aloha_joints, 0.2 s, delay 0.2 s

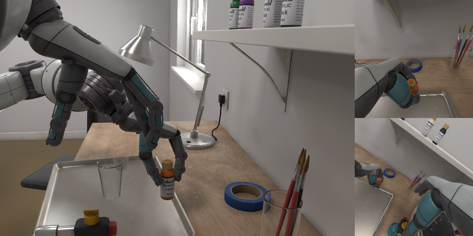R joints 152 30 -76 118 -95 102 -93, 601 30 273, 0 0 -100, 100 0 0, 119, tips 21 -14 152, 30 130 154, 6 130 155. L joints -32 113 79 126 65 -68 96, 718 231 101, 16 -36 -92, -92 -40 -1, 24, tips 22 -35 153, 30 -79 154, 6 -79 155. Torso joints 270. Camera 655 -423 421, 12 96 -27, 99 -13 1
[-0.560, 1.967, 1.383, 2.202, 1.135, -1.194, 1.674, 0.20, 0.022, -0.035, 0.153, 0.030, -0.079, 0.154, 0.006, -0.079, 0.155, 2.654, 0.526, -1.331, 2.068, -1.662, 1.774, -1.630, 1.00, 0.021, -0.014, 0.152, 0.030, 0.130, 0.154, 0.006, 0.130, 0.155, 0.270]

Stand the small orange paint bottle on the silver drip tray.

[-0.575, 2.012, 1.349, 2.282, 1.099, -1.145, 1.718, 0.08, 0.023, -0.044, 0.151, 0.030, -0.074, 0.153, 0.006, -0.074, 0.153, 2.653, 0.526, -1.331, 2.068, -1.663, 1.774, -1.629, 1.00, 0.021, -0.014, 0.152, 0.030, 0.130, 0.154, 0.006, 0.130, 0.155, 0.270]
